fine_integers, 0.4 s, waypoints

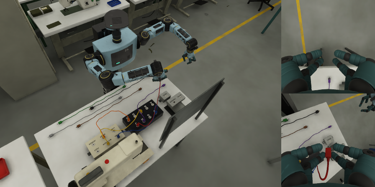R 446 93 339, -20 43 -88, 47 83 30, 20, tips 19 -19 109, 19 18 108, -19 13 129, -19 -13 129. L 368 538 180, 0 19 -98, 100 -4 0, 24, tips 19 20 109, 19 -20 109, -19 -20 131, -19 20 131. Base. Camera 954 -541 1306, -41 38 -83, 61 79 6
44574,9324,33938,-6343,-27141,-5570,2007,1857,-1873,10878,1857,1754,10770,-1857,1341,12915,-1857,-1330,12939,36757,53803,18037,-21602,-20756,-2082,2382,1856,1995,10915,1857,-2007,10929,-1857,-1973,13081,-1857,2004,13098,0,0,0

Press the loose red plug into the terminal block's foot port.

48782,3945,39017,-3480,-30140,-4724,2069,1857,-1881,10883,1857,1750,10854,-1857,-168,12267,-1857,165,12245,36749,53790,18035,-21590,-20743,-2101,2343,1857,1992,10919,1857,-1971,10932,-1857,-1966,13083,-1857,2029,13105,-7,-5,-1
